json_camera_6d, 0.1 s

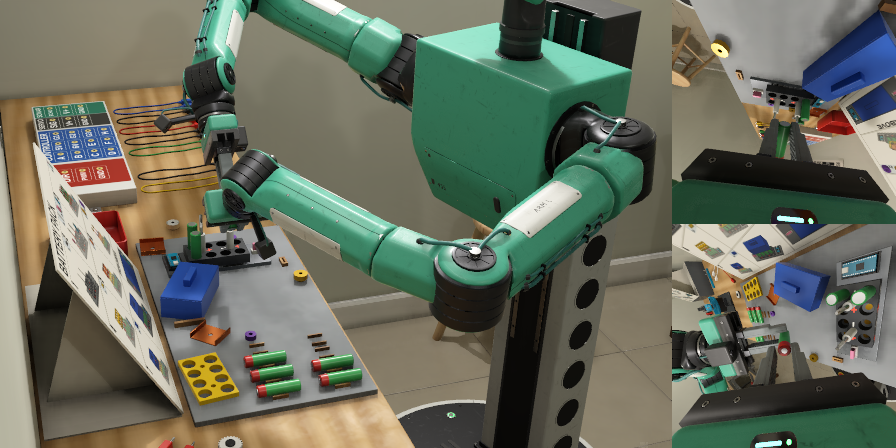R -180 -52 1704, 19 94 -26, -24 31 92, 21. L -174 0 1685, -24 31 92, -95 12 -29, 17. Camera 1767, 3 -89 -46
{"right": {"position": [-0.180, -0.052, 1.704], "rotation": [-0.952, 0.117, -0.283, -0.236, 0.307, 0.922], "gripper": 0.021}, "left": {"position": [-0.174, 0.000, 1.685], "rotation": [0.201, 0.943, -0.264, -0.950, 0.122, -0.287], "gripper": 0.017}}

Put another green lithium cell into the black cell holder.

{"right": {"position": [-0.180, -0.052, 1.704], "rotation": [-0.952, 0.117, -0.283, -0.236, 0.307, 0.922], "gripper": 0.000}, "left": {"position": [-0.174, 0.000, 1.684], "rotation": [0.201, 0.944, -0.263, -0.950, 0.122, -0.287], "gripper": 0.000}}
